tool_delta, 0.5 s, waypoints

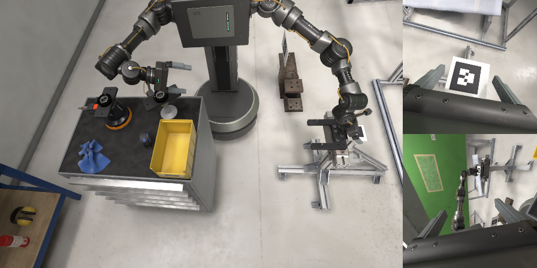R -170 700 626, 93 37 4, -36 92 -16, 110. L 626 1145 566, 60 80 -5, -9 0 -100, 110. Camera 1772, -13 87 47, 99 15 0

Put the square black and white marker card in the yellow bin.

R500500500 L492499512500500500500
